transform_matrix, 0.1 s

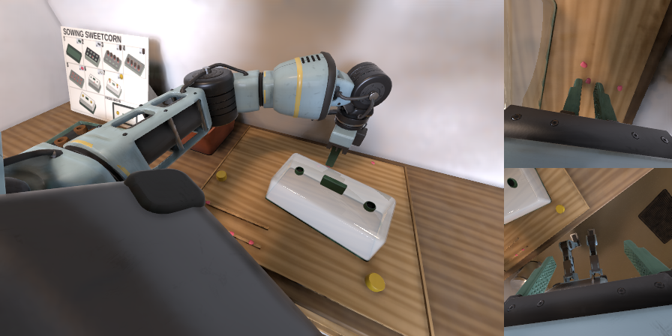R 339 -137 271, 0 0 -100, 0 -100 0, 110. L 615 162 41, 0 0 -100, 97 25 0, 20. Base. Head 46 48. Camera 194 57 408, 47 48 -74, 72 -70 0
right matrix: 1.000 -0.001 0.000 0.339 -0.001 -1.000 0.000 -0.137 0.000 0.000 -1.000 0.271; gripper: 0.110
left matrix: -0.254 0.967 0.003 0.615 0.967 0.254 0.001 0.162 0.001 0.003 -1.000 0.041; gripper: 0.020
base: 0.000 0.000 0.000
head: 0.798 0.831

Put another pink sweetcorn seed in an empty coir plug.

right matrix: 1.000 -0.001 0.000 0.339 -0.001 -1.000 -0.001 -0.137 0.000 0.001 -1.000 0.271
left matrix: -0.254 0.967 0.003 0.615 0.967 0.254 0.001 0.162 0.000 0.003 -1.000 0.039
